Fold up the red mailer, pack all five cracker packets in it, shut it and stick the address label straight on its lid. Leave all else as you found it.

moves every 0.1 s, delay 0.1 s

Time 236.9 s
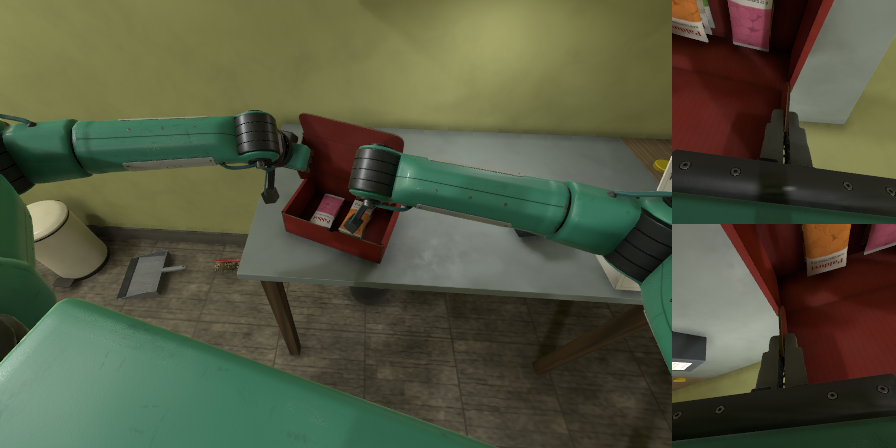C551 R529624366529573562412495547004e601575306 L479623389526573563406503535003e376570327 E518551

R496527488505497495500e491491506 L495528487506503496500
R500511496500499498500e494497503 L499512494502502498500
hold
hold
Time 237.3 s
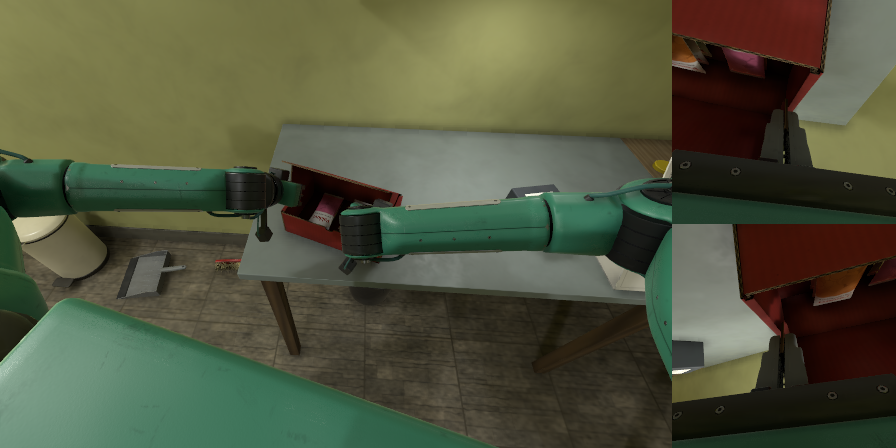C551 R527633361530566569410495544003e599572307 L477633384530566569407504537003e373574323 E518551

hold
L499501498499500501517
L497500498499500502521
L495492492
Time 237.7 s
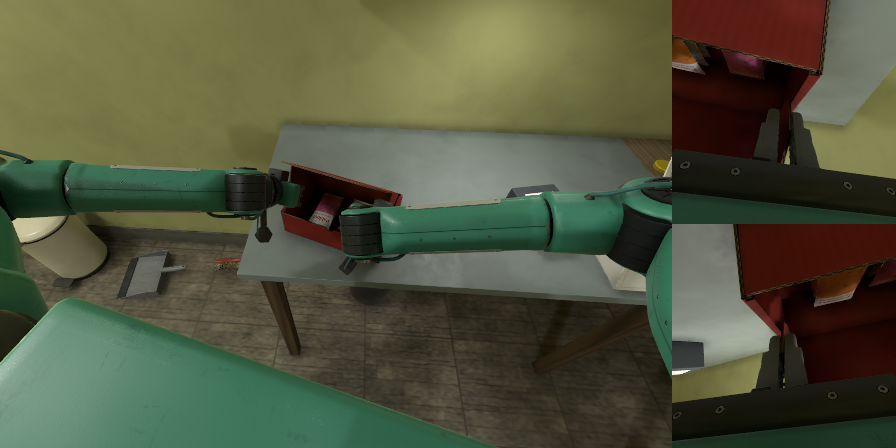C551 R527633361530567568410495543003e599572307 L476633384529567568407503537024e373573323 E518551

L493483485
L492476480
L491475479499500500503
L488484486493501496500
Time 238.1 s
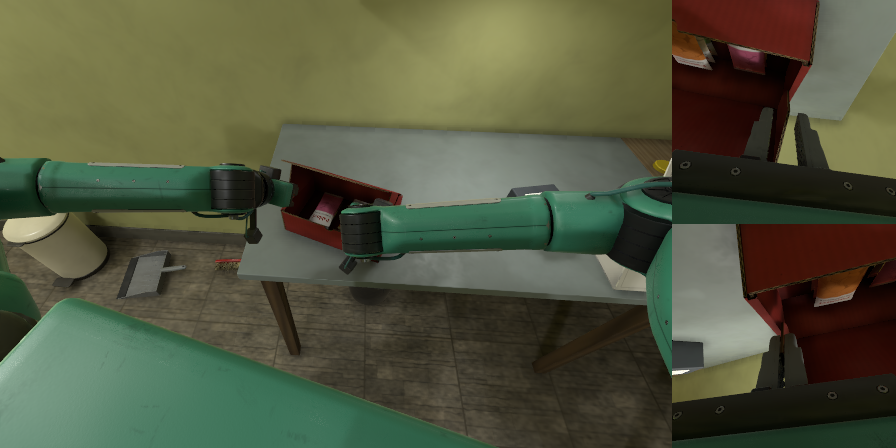C551 R527633361530567568410496543003e599572307 L472624376529567568407503537027e368569318 E518551

L486494495487502493500
L485497499484503492500
L486497499483503491500
L487496499483502491500
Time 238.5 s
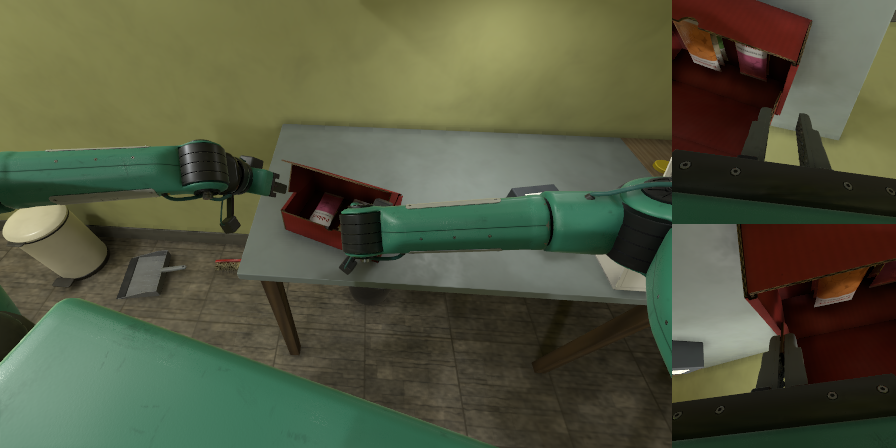C551 R527633361530567568410496543003e600572307 L466622375540577550410523538027e361563310 E518551

L488496499484502491504
L490496498484503491500
L491496498483503491497
L492495498483503491500
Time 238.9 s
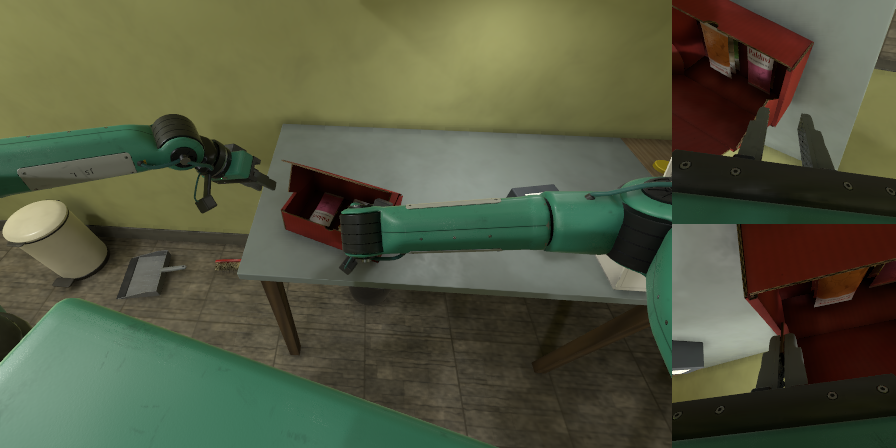C551 R527633361530567568410496543003e600572307 L461621375553580528416543533028e358561306 E518551

L493495498484503491500
L494495498484503491500
L495494499483503491500e504499507
L497494499483503491500
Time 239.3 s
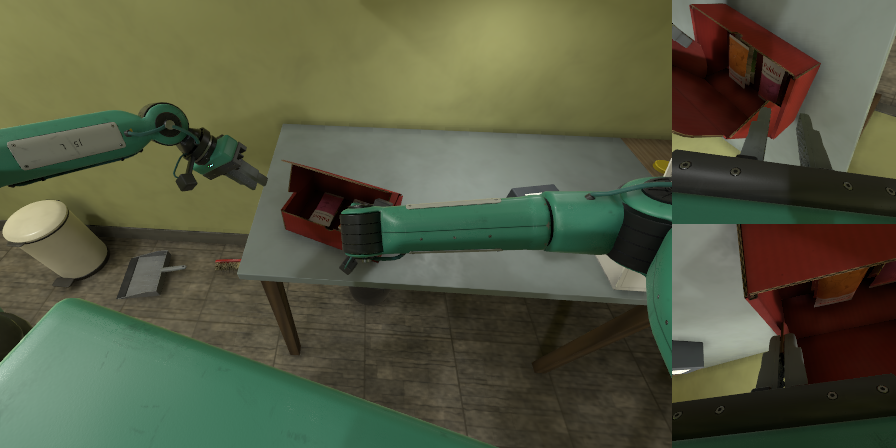C551 R527633361530567568410496543003e600572307 L458619375564576506425562523028e358561307 E518551

L499493499484502491505
L500494499484502492500
L500494500484503492500
L501493500484503491497
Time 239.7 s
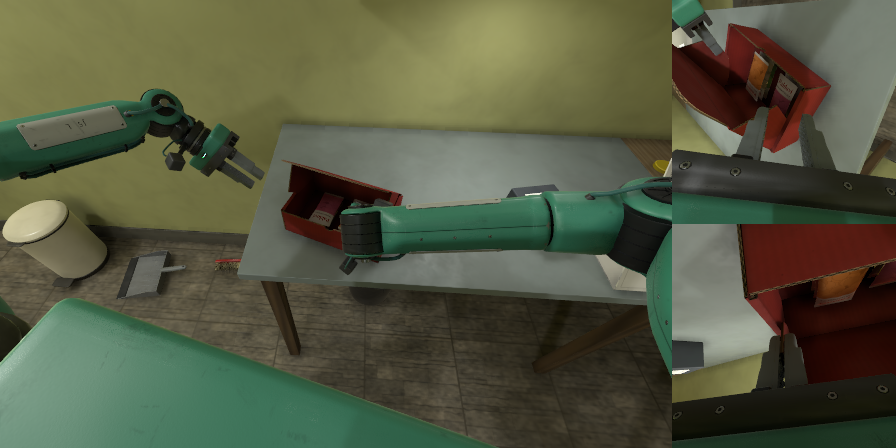C551 R527633361530567568410496543003e600572307 L457617375574566485435575508033e361562311 E518551

L502493500484503491500
L502494499484503491500
L503493500484502491500
L504493500484502492500
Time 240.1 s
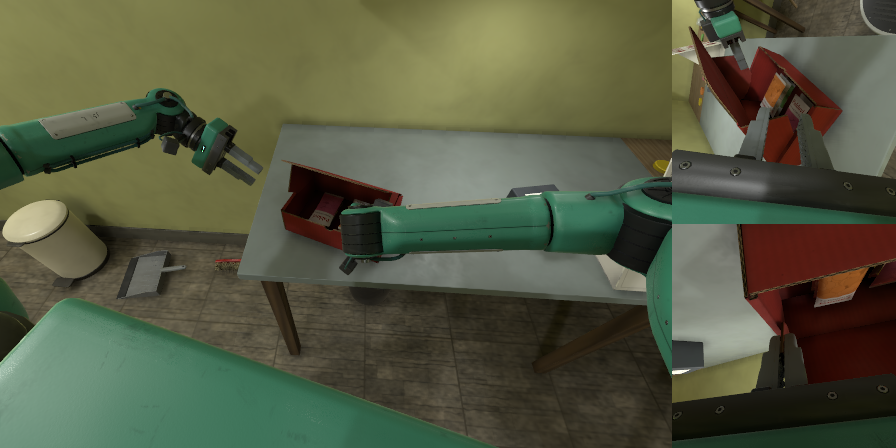C551 R527633361530567568410496543003e600572307 L458614376581549468446584491030e366566316 E518551

L504493501483503492500
L505492501484503491500
L505493501484503491503
L505493501484503491500
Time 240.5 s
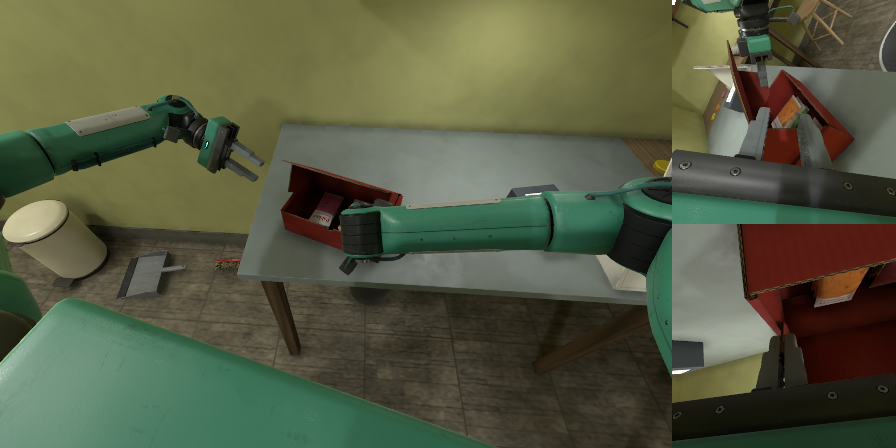C551 R527633361530567568410496543003e600572307 L459611377584527454456585471033e372571322 E518551

L507492502484503491500
L508492502484502492500
L508492503484502492500
L509492503484503491500
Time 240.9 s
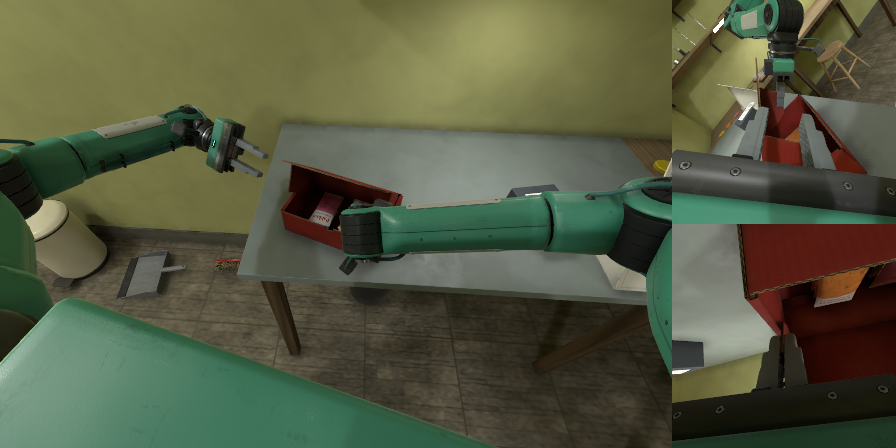C551 R527633361530567568410496543003e600572307 L462608379584504447466581452033e379577327 E518551

L509492503485503491504
L508494502487502493500
L506494502490501495500e513507508
L504496500495501497497
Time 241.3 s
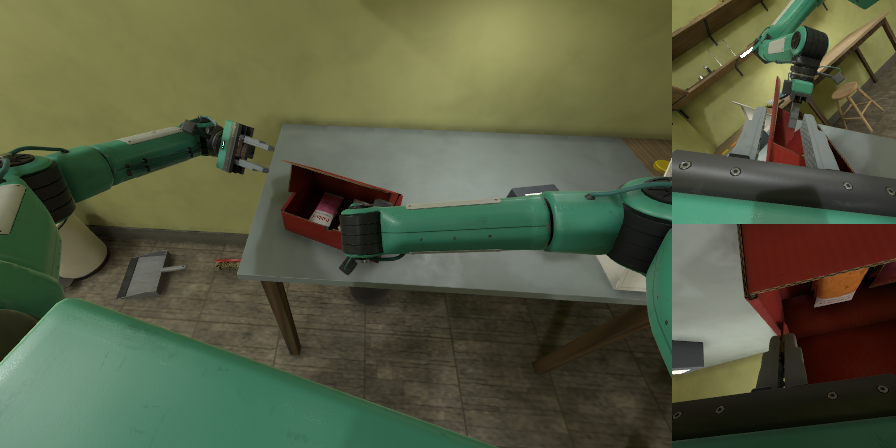C551 R527633361530567568410496543003e599572307 L465606380582483445473573437037e385582330 E518551

L502498499
hold
hold
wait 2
R501500499500501500490 L513495493499500501500
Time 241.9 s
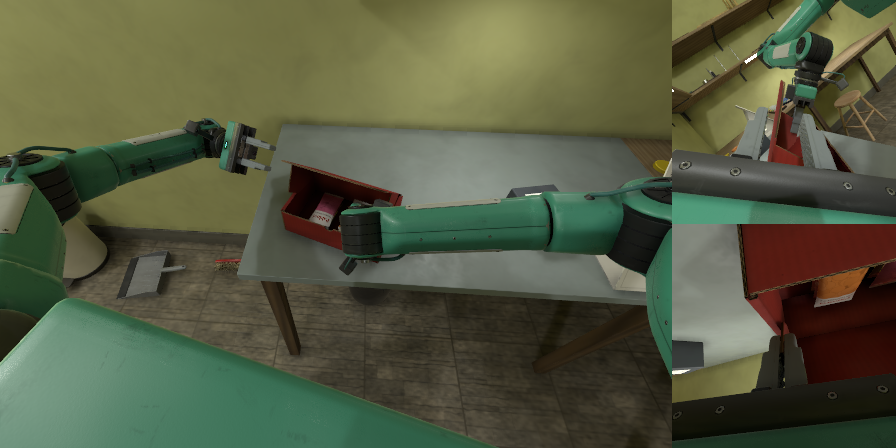C551 R527633361530567568410496543003e599572307 L466605380581482445473573437034e385582331 E518551

L524492487498500501494
L524492486
L517495487500500500488
L509500489502500499500
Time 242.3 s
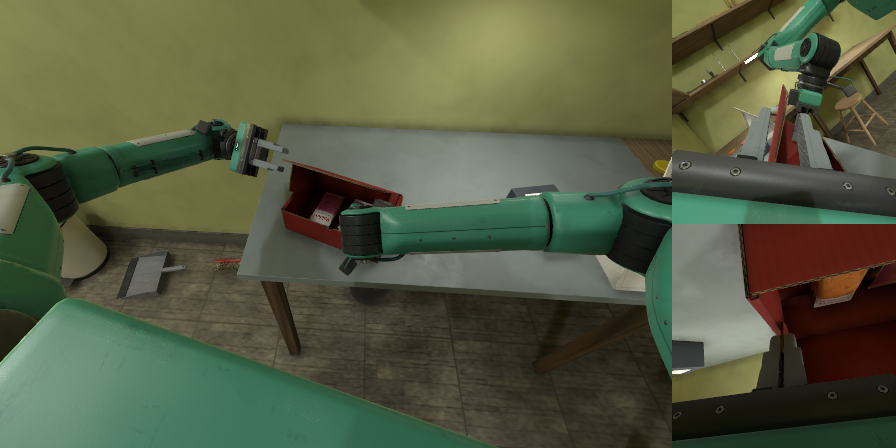C551 R527633361530567568410496544002e599572307 L475603375581482445473571435016e384582330 E518551

R501500499499500500518 L503504491504500498484
R501500502499499499500 L499505493505500498500
R500498504499498499511 L498506493505500499500
R497490497 L499504495
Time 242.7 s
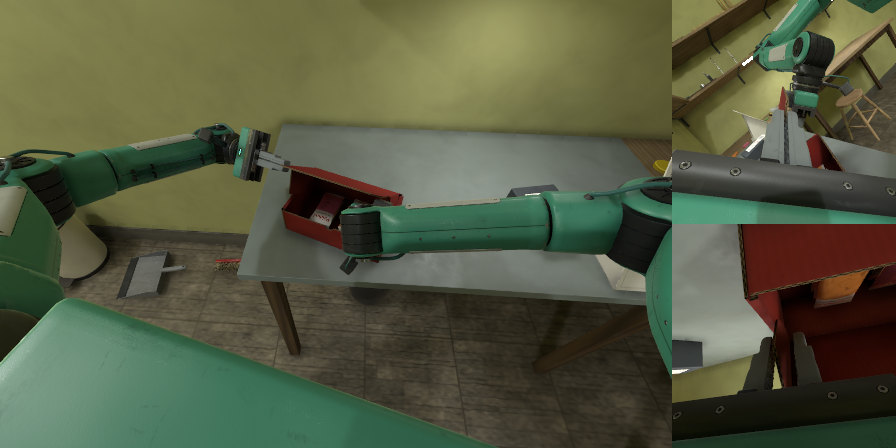C551 R527634362529567568409497542024e599572307 L475605372581483444474576441002e383582329 E518551

R494482487
R492477480e496478505
R493474477499500500492e497472505
R505477475493500502500e513480497
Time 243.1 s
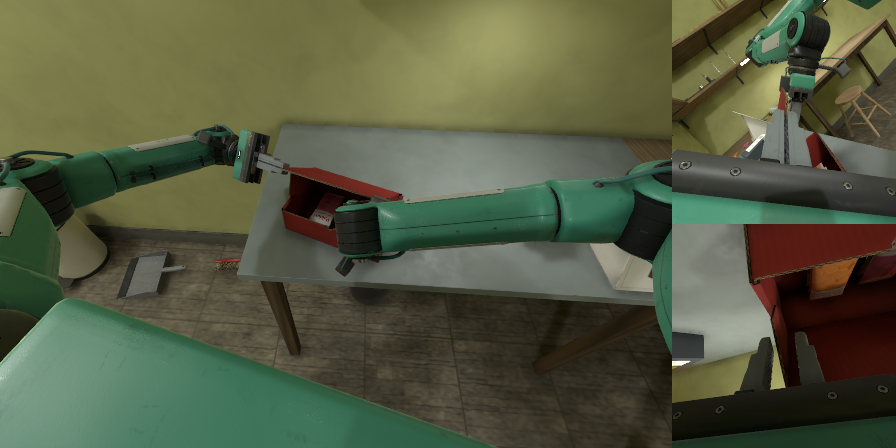C551 R524625355529568568409498541022e598564309 L475606372581484444475577441002e383582329 E518551

R516482475488500505500e526486490
R514490484491500504500
R506496495
R501499499
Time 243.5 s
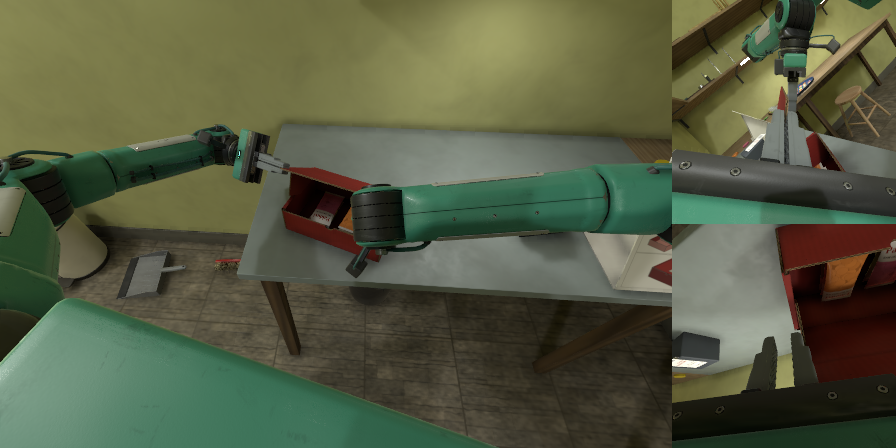C551 R528619348525576559409498541016e605560306 L475605372581484444474577441002e383582329 E518551

R500499499500500500500
hold
hold
hold
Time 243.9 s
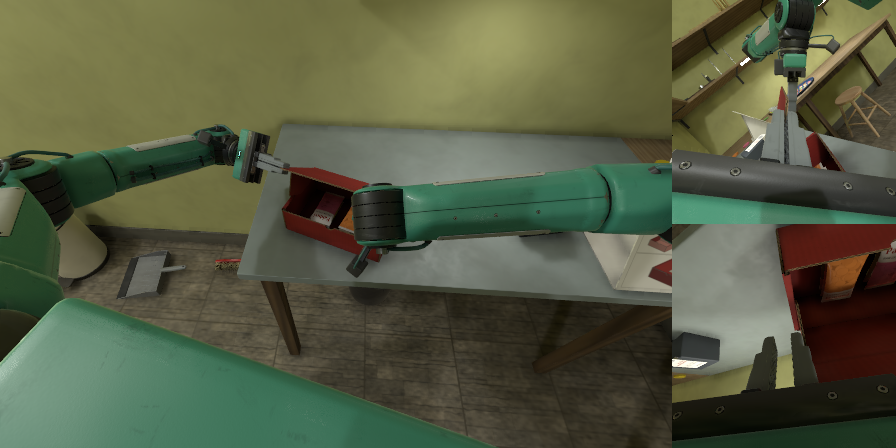C551 R529619348525576559409498541016e606559306 L475605372581484444474577441002e383582329 E518551

hold
R501500500
R502500500
hold
hold
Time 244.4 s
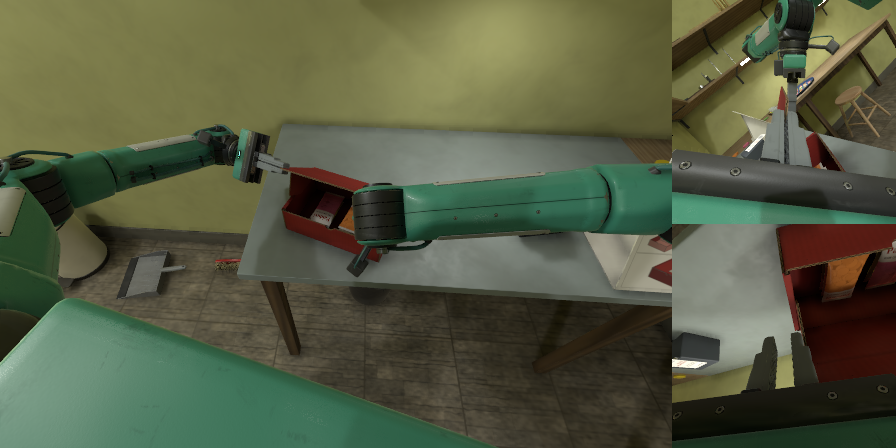C551 R529620348525576559409498541016e606560306 L475605372581484444474577441002e383582329 E518551

hold
R508489507493500503492 L500502497507500496500
R515479517486499506484 L499506495514500493500
R512480528484499507500 L499508495516500493500e504501503
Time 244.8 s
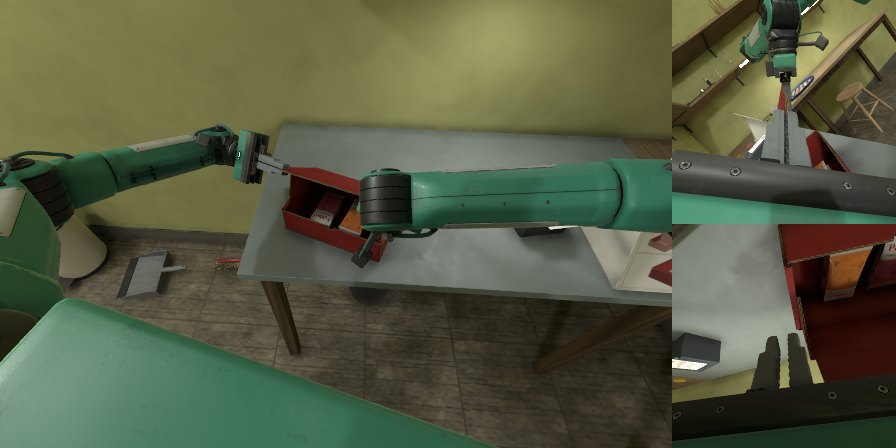C551 R532615352522583551409499541000e610557303 L475607371580486442478584450002e383583329 E518551

R503487536484499507500 L499508495516500493500e504502503
R490497540485499506500 L499508496517500492500
R482505542487499505500 L499508495517500492500
R478509541489500505500 L499508495517500492500
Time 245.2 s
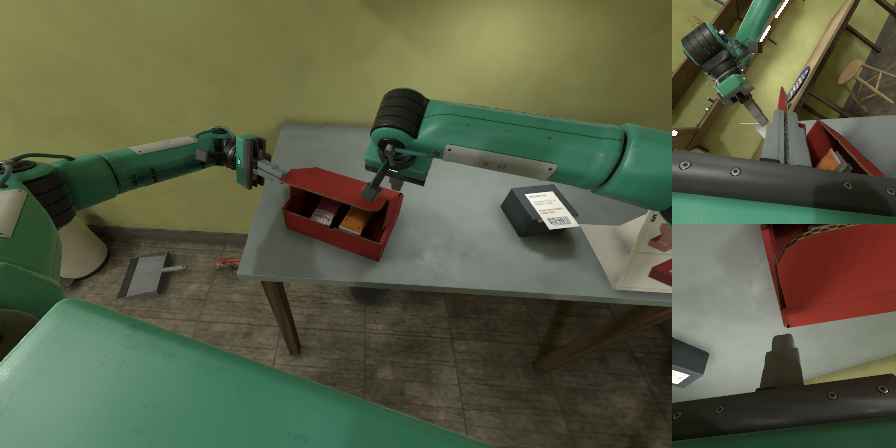C551 R529614370513594530408500540000e602557307 L474611369579492439488595472002e383584328 E518551

R475511538492500504500 L499508496517500492500
R471514534494499503500 L500507496518500493500
R467516531496500502500 L500508497518500493500
R463519526498500501500 L500508498517500492500
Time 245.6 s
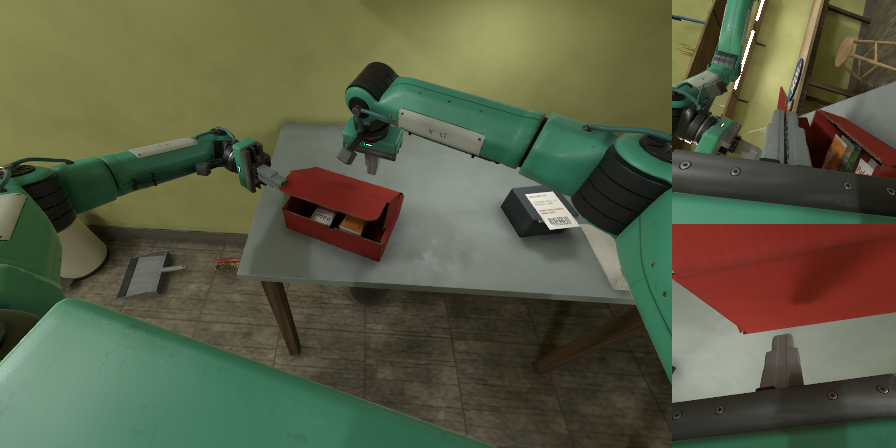C552 R516620386509598519408500540000e581562313 L473615368578499438498600497002e383585327 E518551

R464522520 L500507498517500492500
R478520510 L500507498517500493500
R494517501 L501506499517500493500
R502512498 L502506500517500493500
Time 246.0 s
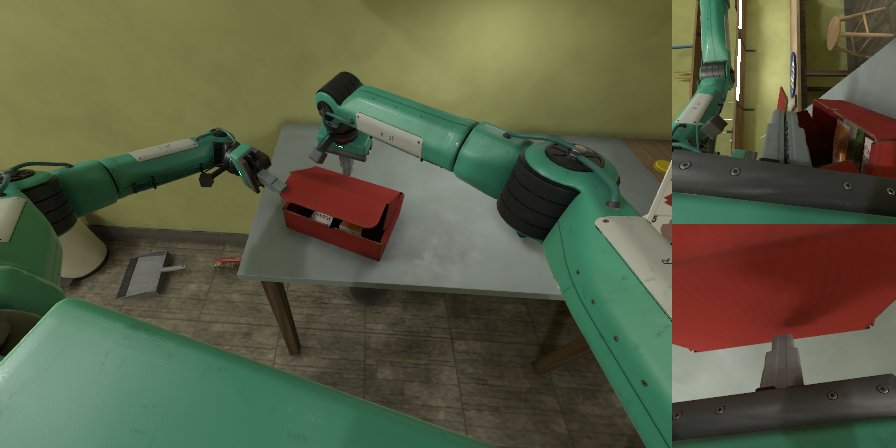C552 R506629392508598518408500539000e567566315 L474619368579506438509597522002e383587326 E518551

R502508498 L503506501517500492500e503501502
R500505498 L502506501517500492500
L501505501518500493500
R499501497 L501505502518500493500
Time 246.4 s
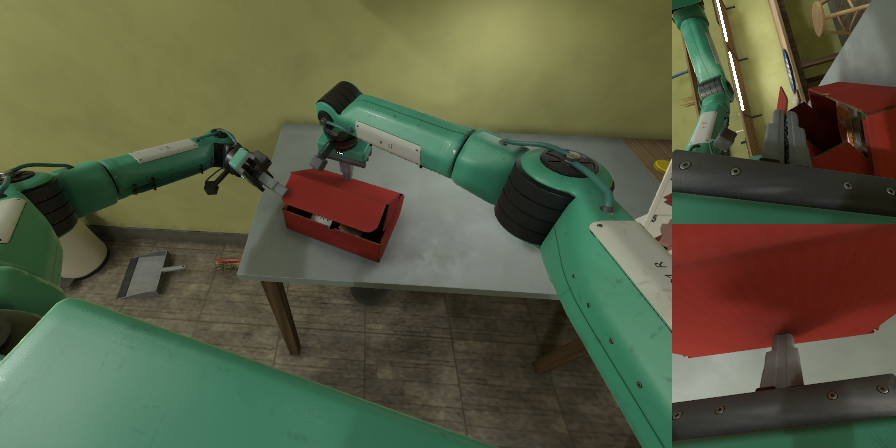C552 R506631392508598519408500539000e567568315 L474622369579513440520587545002e382587326 E518551

R500501497 L502505503517499492500
L503505503517499492500
L503505504517499493500
R500501498 L503504504517499493500
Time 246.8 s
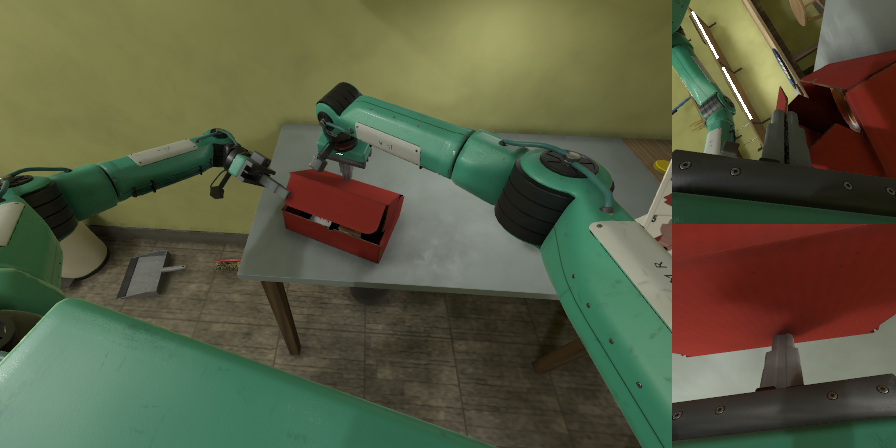C552 R506631392508598519408500539000e567568315 L475625371581518445529570565002e382588325 E518551

L503504504517500493500
R500501497 L503504504517500493500
L503503504517499493500
R500501497 L503503504517499493500
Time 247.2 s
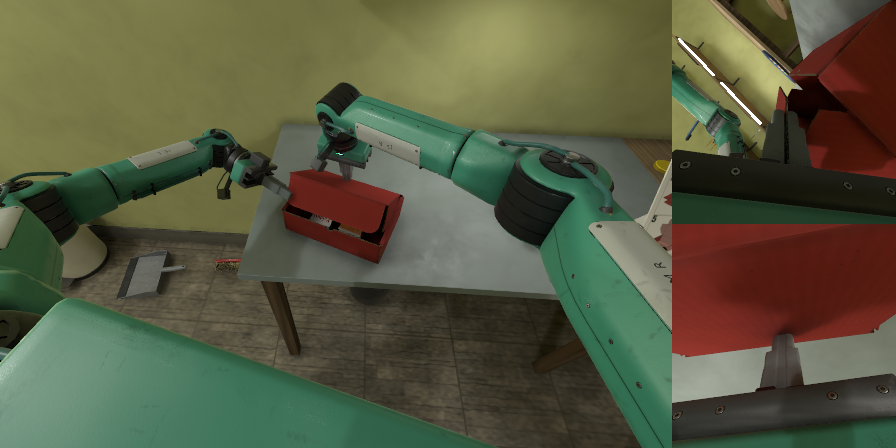C552 R506632392508598519408500539000e567568315 L476627373584523450535548580002e381590324 E518551

L503503504517500493500
R500502496 L502506503517500493500
R499504495 L501510501517500493500e499504497
R499506495 L500514499518500493500
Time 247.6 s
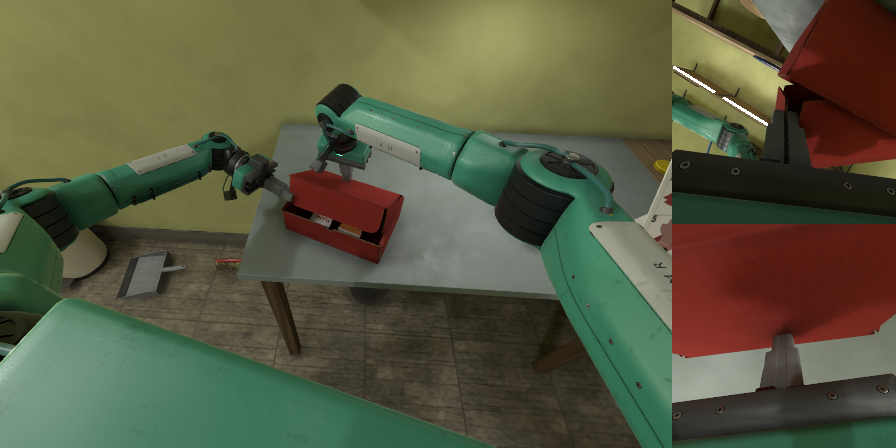C552 R506632392508598519408500539000e567568315 L476631374586525456539524589002e381592322 E518551

R498508494 L500516497518500493500
L501510498512499495500
R499504496 L501501499
hold
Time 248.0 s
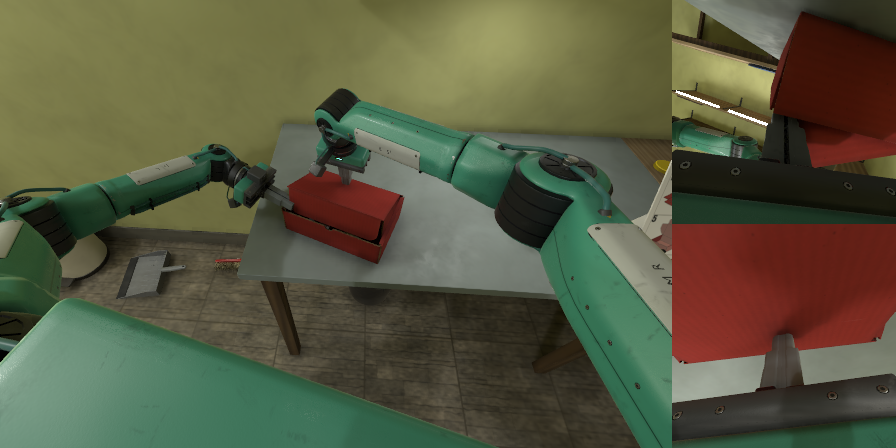C552 R505634391509598519408500539000e567569314 L476636374588525460540509591002e380594320 E518551

L502497500503500500500
hold
R500502497 L502497500502500500500
R502501495500502500500 L502497497496501502500
R504500493500503500500 L502496495491503505514
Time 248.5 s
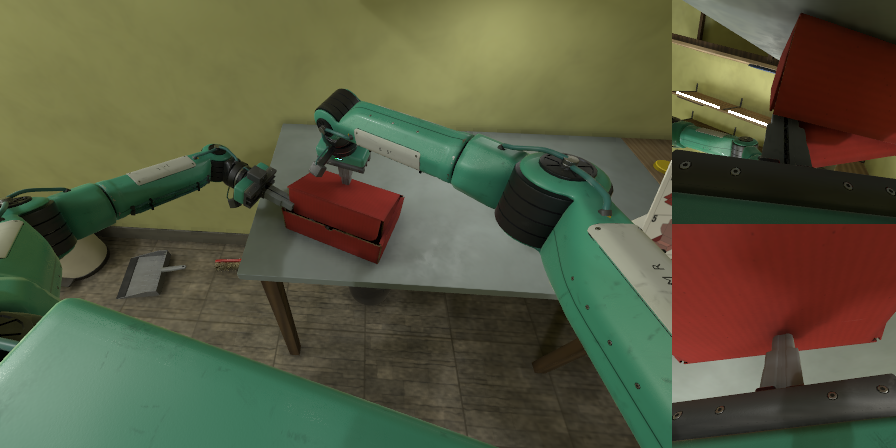C552 R506634390509598520409500540000e568569314 L476636373587525458541512591002e381594321 E518551

L501496494491502505510
R501500497499501501500 L498497496493500504500
L489495502
L479492510
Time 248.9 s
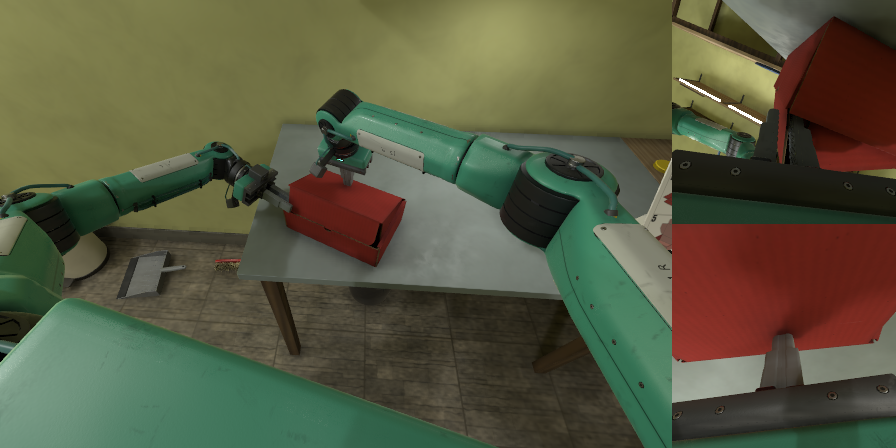C551 R506633390509598519409500542000e569569314 L474634373585525454541524588012e381593322 E518551

L468490517
R500501498 L464489518
R499506496 L476492511
R498512495 L492496503
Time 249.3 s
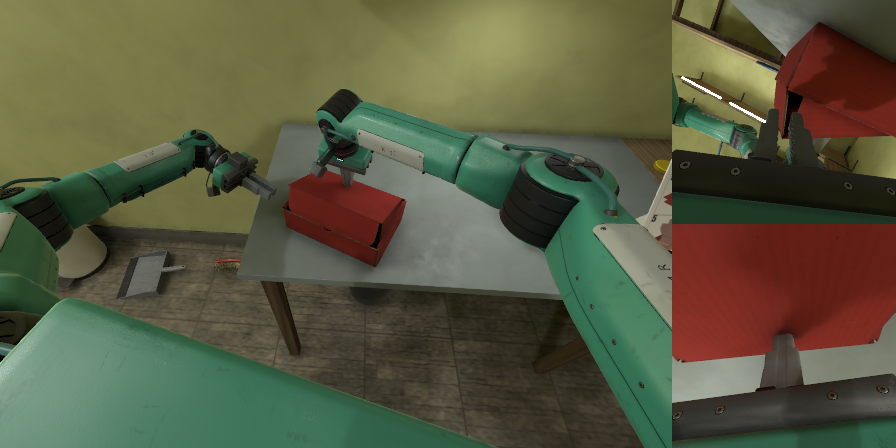C551 R506634389509598519409500542000e569569314 L461631380585525454541523588012e380591322 E518551

R499516495500500500500
R500515496
R500511497
hold
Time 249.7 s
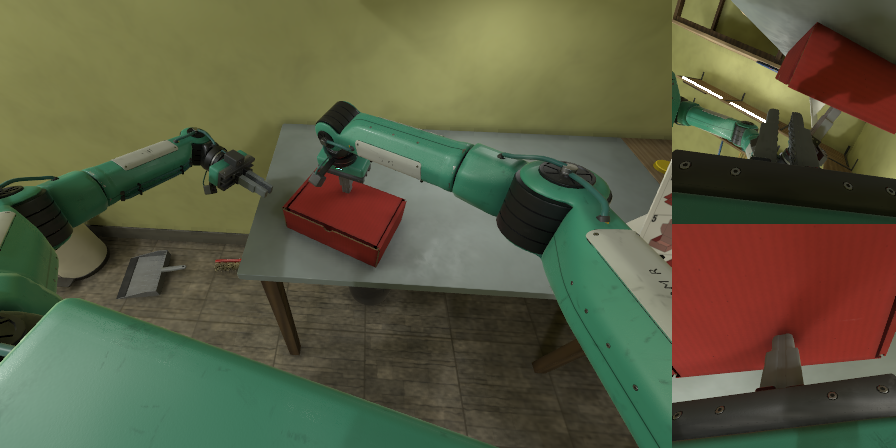C551 R506639388509598519409500542000e569572314 L461631380585525454541523588012e380591322 E518551

R500495498
R500482498 L501499499
R501464499
R501456498
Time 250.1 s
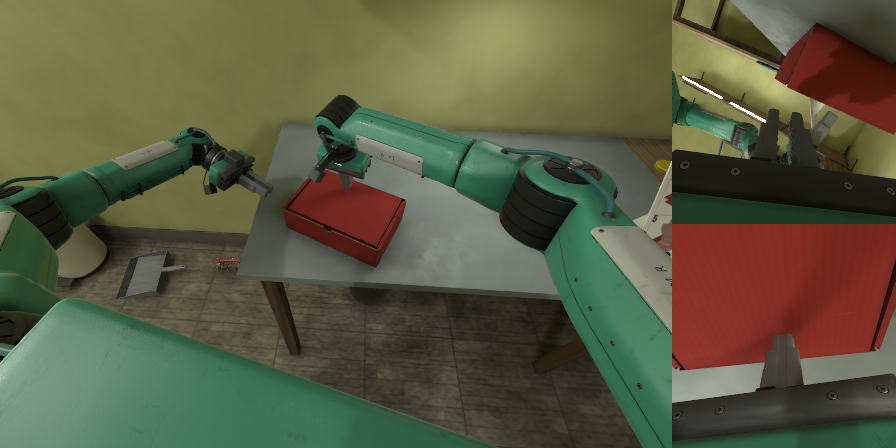C552 R506631388509598519409500542000e570567314 L461631380585525454541524588012e380590322 E518551

R501470498
hold
hold
R500500499
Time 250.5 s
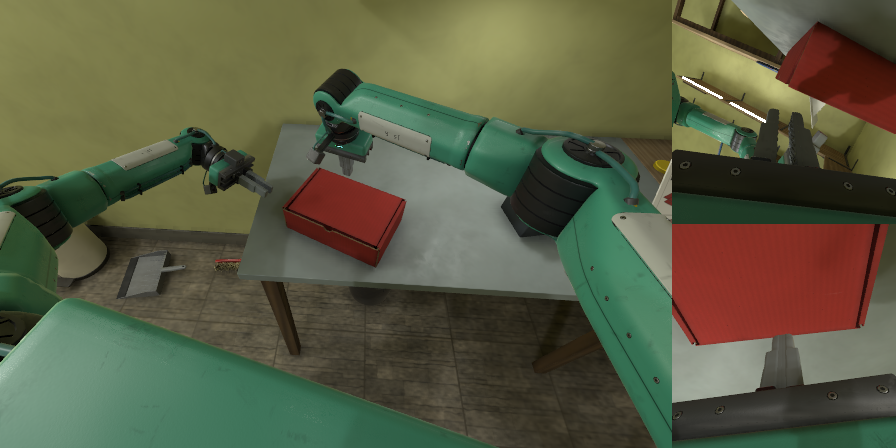C552 R506624388509598519409500542000e571564315 L461631380585525454541523588012e380591322 E518551

hold
hold
R501498498
R501498498
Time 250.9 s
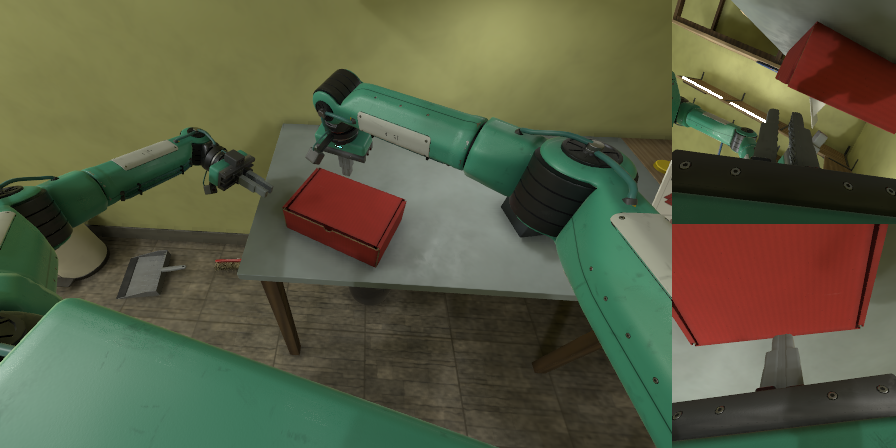C552 R506624388509598519409500542000e570564315 L461631380585525454541523588012e380591322 E518551

hold
R501499498
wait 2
B497503497
B490512489
